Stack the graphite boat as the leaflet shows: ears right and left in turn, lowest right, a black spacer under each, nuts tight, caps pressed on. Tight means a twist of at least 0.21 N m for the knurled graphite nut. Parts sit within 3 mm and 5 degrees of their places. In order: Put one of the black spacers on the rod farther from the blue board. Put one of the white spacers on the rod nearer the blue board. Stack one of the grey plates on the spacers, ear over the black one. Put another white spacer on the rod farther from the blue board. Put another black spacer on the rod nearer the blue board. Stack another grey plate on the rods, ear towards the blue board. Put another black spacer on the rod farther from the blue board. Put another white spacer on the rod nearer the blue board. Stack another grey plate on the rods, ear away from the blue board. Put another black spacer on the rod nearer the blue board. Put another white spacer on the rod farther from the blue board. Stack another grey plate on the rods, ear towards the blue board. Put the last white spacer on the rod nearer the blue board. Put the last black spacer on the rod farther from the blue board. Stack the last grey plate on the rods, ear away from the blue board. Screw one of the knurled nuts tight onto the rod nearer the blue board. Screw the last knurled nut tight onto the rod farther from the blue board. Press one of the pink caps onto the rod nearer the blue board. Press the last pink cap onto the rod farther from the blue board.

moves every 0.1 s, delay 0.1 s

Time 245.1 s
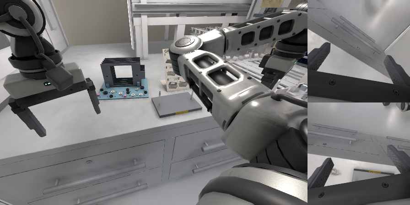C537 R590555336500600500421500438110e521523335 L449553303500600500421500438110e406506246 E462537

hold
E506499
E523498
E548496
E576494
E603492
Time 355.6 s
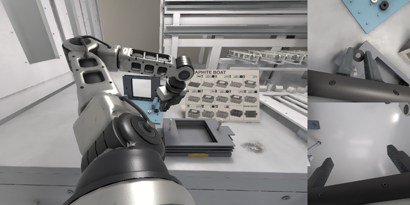C528 R561559098500600500477500597110e589527161 L512569365478590538587500550023e452510340 E577528

L517503474499498500500e521508513
L509502486e512504507
hold
hold
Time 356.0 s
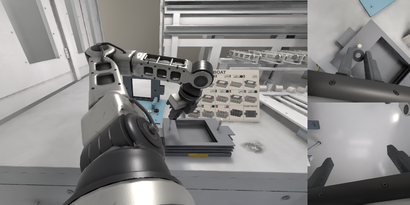C528 R561559098500600500477500597110e588527161 L519570354477590537585500552023e461514346 E577528

hold
L498502505
L495504509
L493504511
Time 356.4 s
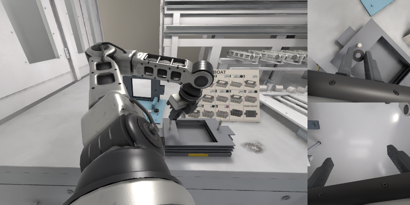C528 R561559098500600500477500597110e588527161 L519570355477590537585500552023e460512345 E577528

L494503510
L496504506
L499506502
L500506500
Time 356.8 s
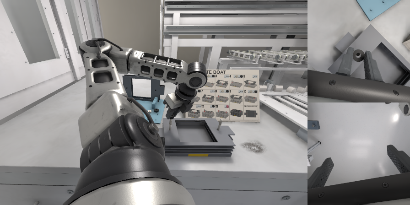C528 R561559098500600500477500597110e589527161 L517572358477590537585500552023e458511344 E577528

L500507499
L500510499
L500515500
L500525500
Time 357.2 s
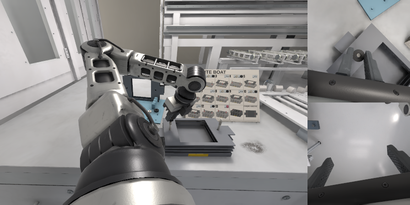C528 R561559098500600500477500597110e589527161 L517575358477590537585500552023e459511344 E577528

L500531500
L500526500
L500515499
L500506499
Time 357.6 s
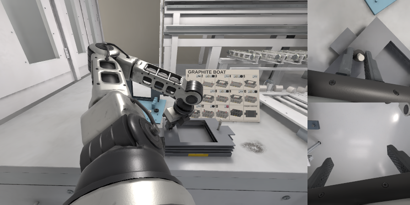C528 R561559098500600500477500597110e588527161 L517587358477590537585500552023e462513346 E577528

L500502500500500500515
L500501500500500500513
L500500500
hold
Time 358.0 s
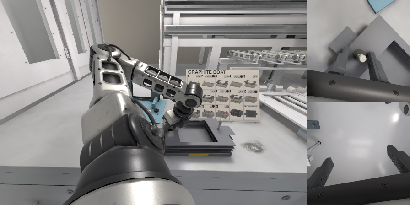C528 R561559098500600500477500597110e589527161 L517588358477590537585500552036e462514347 E577528

hold
hold
L500489500
L500477501
L497464503
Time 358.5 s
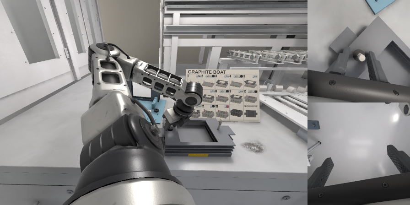C528 R561559098500600500477500597110e588527161 L517585358477590537585500552036e462513346 E577528

L492458508
L480469520500499500500e478486482
L469486532500498500500
L464496538499497500500
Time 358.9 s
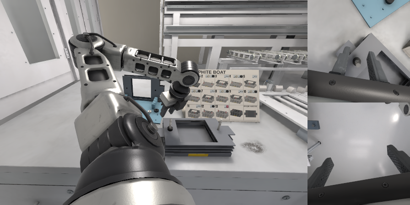C528 R561559098500600500477500597110e588527161 L511571364477590537585500553036e455507340 E577528

L463499539500497500500
L462502538500497500500
L462503538
L461505537501498500500
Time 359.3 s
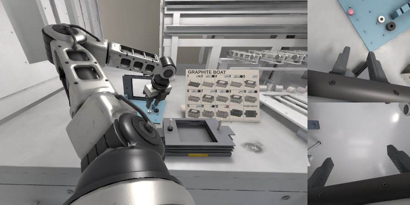C528 R561559098500600500477500597110e589527161 L494571381476590535582500557036e446503332 E577528

L461508536501497500500
L461510535501497500500
L461512534500498500500
L460514533500498501500
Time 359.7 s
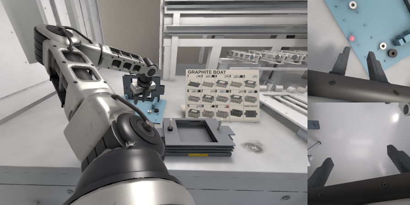C528 R561559098500600500477500597110e588527161 L477575396474590535580500560036e442503329 E577528

L461516533501498501500
L461517532501497500500
L462518531
L465523528500498500500
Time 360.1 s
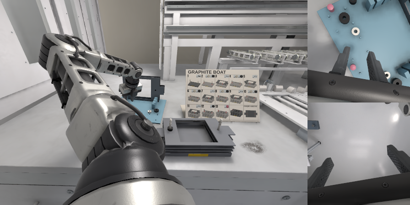C528 R561559098500600500477500597110e589527161 L458582412473590534578500563036e442509332 E577528

L471528524
L483528515500499500500
L494523506
L500513501
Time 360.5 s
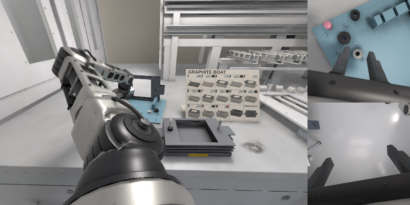C528 R561559098500600500477500597110e589527161 L449592419472590533577500564036e444515336 E577528

hold
hold
hold
L501508500
L501515501
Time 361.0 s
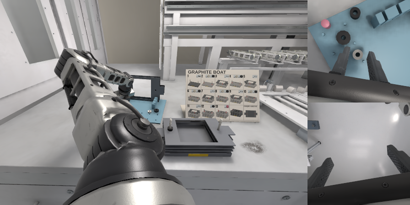C528 R561559098500600500477500597110e589527161 L449595419472590533577500564036e445517337 E577528

L501518501
L501516500
L500509500
L500503500
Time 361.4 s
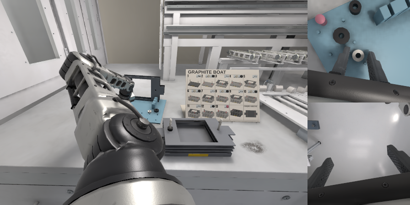C528 R561559098500600500477500597110e589527161 L449601419472590533577500564036e446519339 E577528

hold
L500500500501500500464
L500500500
hold
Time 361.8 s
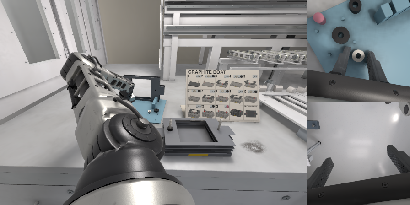C528 R561559098500600500477500597110e589527161 L449602419472590533577500564021e446519339 E577528

hold
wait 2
L500489500
L503477499499501500500
L513468492499504500500e490489489
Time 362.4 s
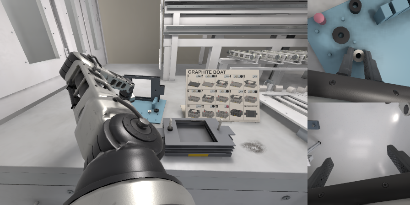C528 R561559098500600500477500597110e589527161 L449599419472590534577500564021e445517338 E577528

L526466485499509500500
L537471479498513500500
L544478475497515499500
L547482473497516499500
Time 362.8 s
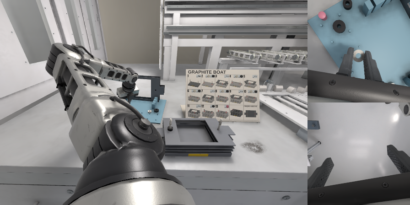C528 R561559098500600500477500597110e589527161 L459587413476591535584501554021e442512333 E577528

L546482473497517499500
L547483473497517499500
L548483473497517499500
L548483473497517499500
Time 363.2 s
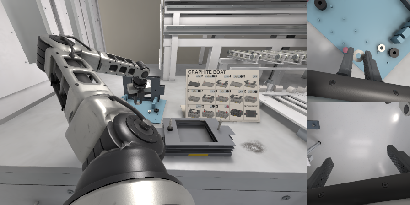C528 R561559098500600500477500597110e589527161 L482578400487592537596502529021e441507330 E577528

L547484472497517499500
L548486472497517499500
L549488473498517499500
L550491473499518498500
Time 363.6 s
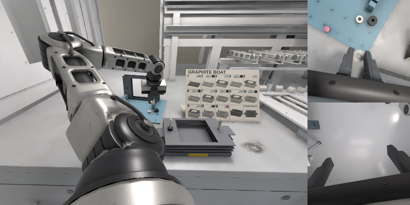C528 R561559098500600500477500597110e589527161 L503571388498594535600501504021e444507333 E577528

L550494473500519498500e513511515
L550497473501519499500
L551499474502520499500
L551501473502520498500
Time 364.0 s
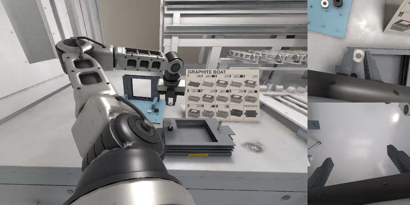C528 R561559098500600500477500597110e589527161 L522568378508593535598500479021e449511338 E577528

L551501473502520498500
L551502474503520498500
L552502473503520498500
L551502473502520498500
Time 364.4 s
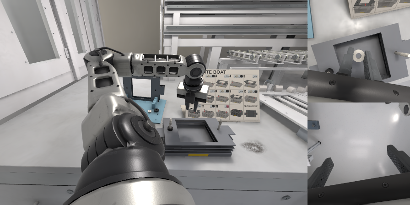C528 R561559098500600500477500597110e589527161 L544569367520592534587499451021e461519347 E577528

L549502474502519499500
L540501479502515499500
L528500485502511499500
L514500492
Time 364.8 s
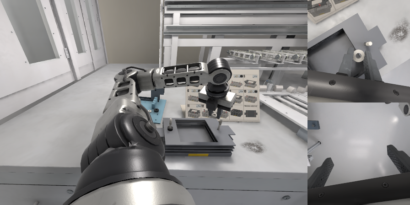C528 R561559098500600500477500597110e588527161 L564570356530591530571500429021e479535354 E577528

hold
hold
hold
hold
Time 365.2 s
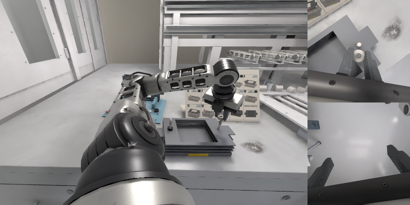C528 R561559098500600500477500597110e589527161 L568570354532590529567500426021e483538354 E577528

hold
L504501504
L508503508
L510504509500501500500
L509504509
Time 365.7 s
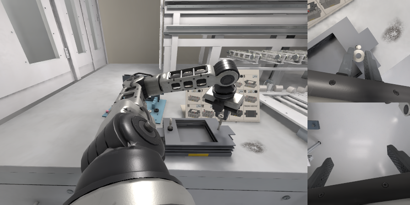C528 R561559098500600500477500597110e588527161 L570571356532590529567500426021e485540354 E577528

L506504505
L503505502
L500506500
L499507500
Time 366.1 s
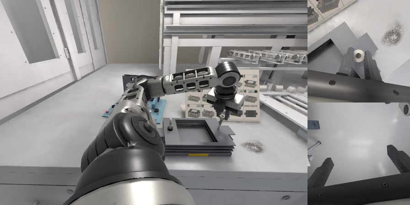C528 R561559098500600500477500597110e588527161 L572572358532590529567500425021e486542354 E577528

L500510500
L500515500
L500524500
L500531500
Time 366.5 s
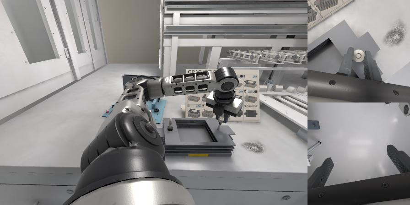C528 R561559098500600500477500597110e588527161 L572577358532590529567500425021e485541354 E577528

L500526500
L500515500
L499506500
L500502500500500500515
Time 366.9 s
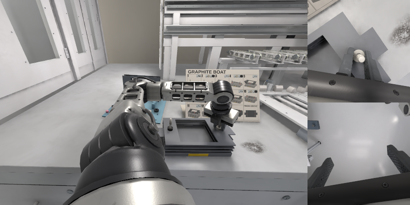C528 R561559098500600500477500597110e588527161 L572587358532590529567500425021e483542354 E577528

hold
hold
hold
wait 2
L500490500
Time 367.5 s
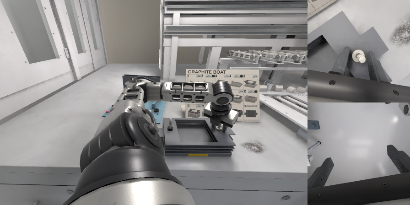C528 R561559098500600500477500597110e588527161 L572588358532590529567500425036e483542354 E577528

L500478500
L499464501500498499500
L497457503499495497540e500491501
L490467512497486492540
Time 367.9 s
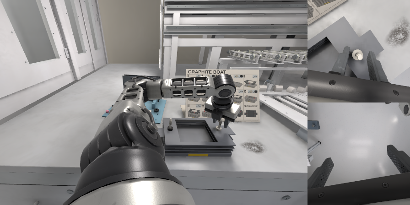C528 R561559098500600500477500597110e588527161 L572579358533590530567500426036e484541354 E577528

L483483522495476487540
L477493528494468483528
L475495531493464480500
L474496531493463479500
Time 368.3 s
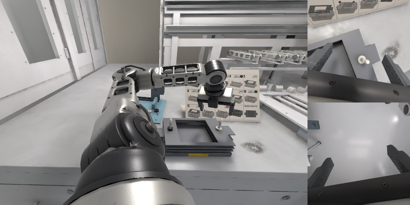C528 R561559098500600500477500597110e589527161 L566569366538585536586482452105e473530353 E577528

L473497532493463480500e472476487
L472496532493463480500e477485488
L472496533493463479500
L472497532493463479500
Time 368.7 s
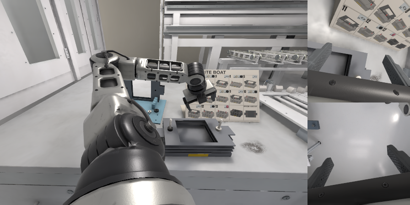C528 R561559098500600500477500597110e589527161 L554568380539578549588452506105e461518347 E577528

L472497532493463480500
L472498532493464479500
L472499533493465477500
L473502534493467474500
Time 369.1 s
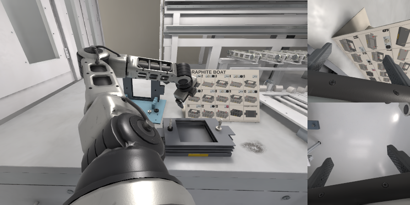C528 R561559098500600500477500597110e588527161 L542567394533572561552432552105e454515343 E577528

L475505534494469471500
L476508535496471469500
L476509536497473468500e488514496
L476510536497473467500e490519498
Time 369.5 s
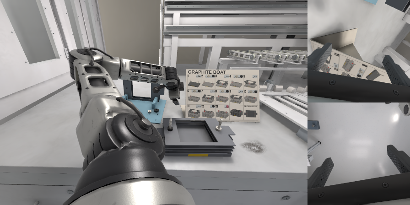C528 R561559098500600500477500597110e588527161 L530569409531564570492428569105e450517341 E577528

L476510536496473466500e492520499
L476510536496473467500e496521501
L476510535497473467500
L476510535497473468500
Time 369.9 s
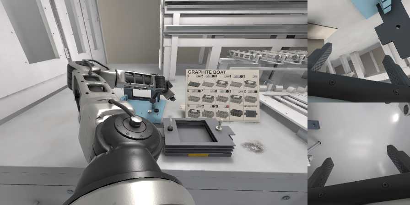C528 R561559098500600500477500597110e589527161 L520573425530553580435450557105e447525341 E577528

L476509534497475469500
L478509530497479474500
L480509525498484480500
L484508520499490488500
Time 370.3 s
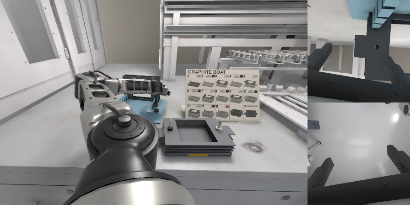C528 R561559098500600500477500597110e588527161 L509577439521545587405489528105e448534342 E577528

L487506516
L492503509500499499500
hold
hold
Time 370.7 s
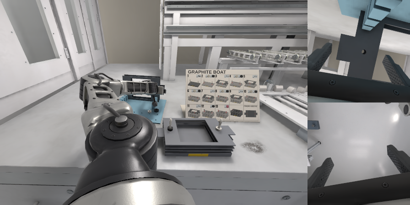C528 R561559098500600500477500597110e589527161 L504580446518544588402500520105e451535344 E577528

L500500500
L500500502
L502502508
L504503515
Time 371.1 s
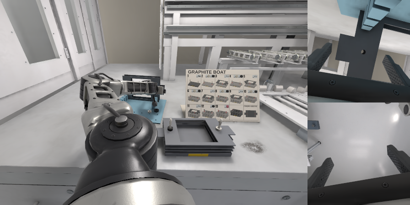C528 R561559098500600500477500597110e589527161 L504580447518543588402500520105e451535344 E577528

L504504518
L504503517
L502502511
hold
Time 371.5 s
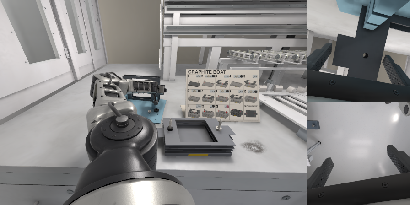C528 R561559098500600500477500597110e589527161 L506581454518543588402500520105e458535348 E577528

hold
L500499499500500500460
L500500500500500500460
L500500500500500500460
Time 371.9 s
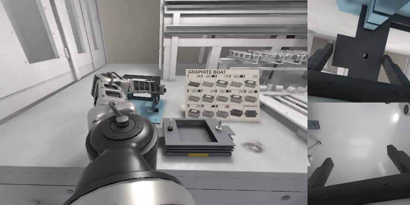C528 R561559098500600500477500597110e588527161 L506581454518544588402500520092e459535348 E577528

L500500500500500500490
L500500500500500500490
L500500500500500500490
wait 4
L500489500
L500476500
L500459499
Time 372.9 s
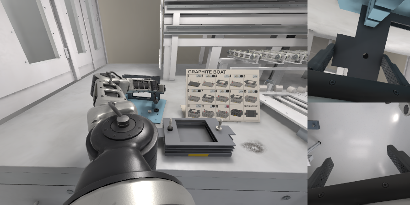C528 R561559098500600500477500597110e589527160 L506577454518544588402501520092e457534347 E577528

L499449496e488497494
L498451483500502501500e481497489
L499461468498504502500
L503478456494511506500
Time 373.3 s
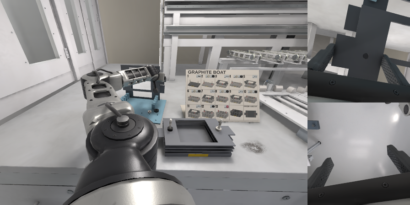C528 R561559098500600500477500597110e588527161 L505560449519545587402500521092e452534345 E577528

L508493449490518509500
L510500446488521510500
L511501444488522510500e481492483
L510502444488522510500e484497485
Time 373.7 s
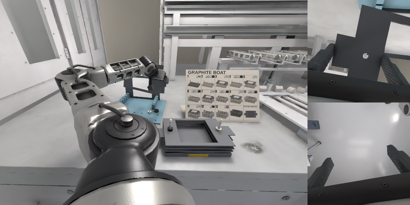C528 R561559098500600500477500597110e589527161 L509556424535562570413494549092e439528335 E577528

L509502444487522510500
L509501444487521510500
L508501443488521511500
L507501445489522511500
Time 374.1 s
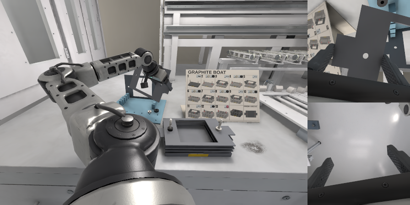C528 R561559098500600500477500597110e589527161 L513556403543577547431494572092e435527331 E577528

L505502448489522511500
L501503455492522512500e500500500
L497504462496523513500
L493504470499523513500
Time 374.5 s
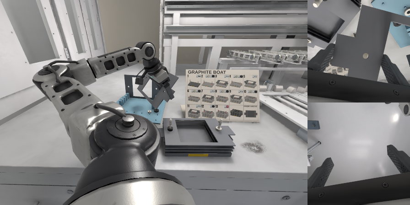C528 R561559098500600500477500597110e589527161 L514557380540590520464495593092e434525330 E577528

L490505477501523513500
L489505481503522512500
L488505482504522512500
L487504483504523513500
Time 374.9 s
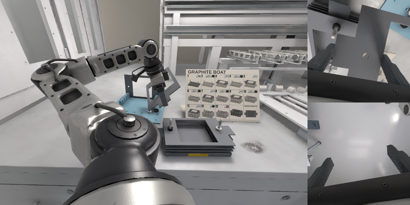C528 R561559098500600500477500597110e589527161 L510559372529595511495490599092e434524329 E577528

L488504483503523513500
L488504483503523512500
L488504483504523512500
L488503484504522512500
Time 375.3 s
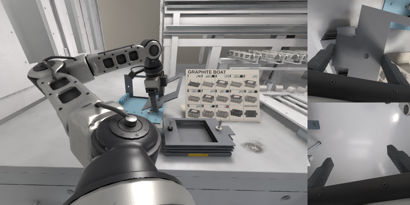C528 R561559098500600500477500597110e588527161 L504561364514599508532488594092e434522328 E577528

L488503484504522512500
L488503484504523512500e496501497
L488503484504523511500e497499496
L492504487504523511500e498498498
